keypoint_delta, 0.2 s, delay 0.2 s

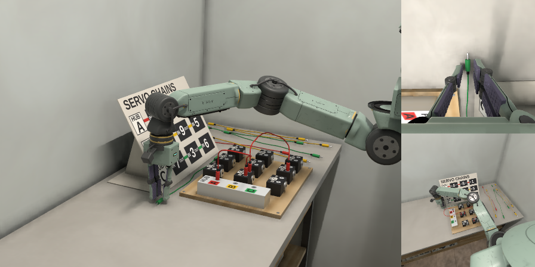R -91 574 1253, 0 100 0, -90 0 44, 22. Base. Camera 604, 1 30 95, 100 -3 0

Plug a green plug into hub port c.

R500510498500500501500500501 B500500500
